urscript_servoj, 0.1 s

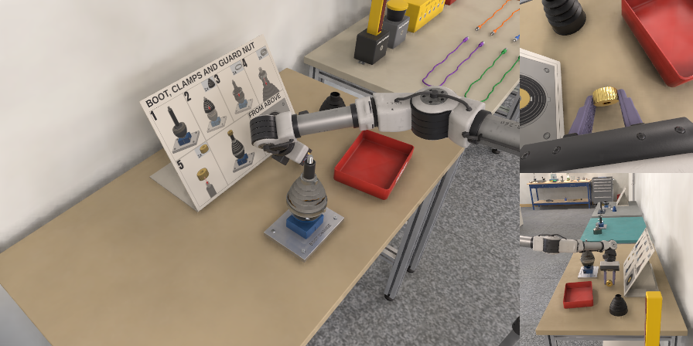R joints 40 84 -103 49 -117 104 -49, 813 -301 869, -34 -56 -76, -86 52 0, 36. Torso joints 687. Base. Camera 722 601 1674, 16 -70 -69, -98 -21 -2
servoj([0.6946, 1.4639, -1.7934, 0.8638, -2.0399, 1.8101, -0.8518])
rq_move(171)
set_torso([0.687])
set_base([0.000, 0.000, 0.0000])

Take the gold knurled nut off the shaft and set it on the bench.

servoj([0.7821, 1.4710, -1.7196, 0.9728, -1.9818, 1.7618, -0.8474])
rq_move(252)
set_base([0.000, 0.000, -0.0001])
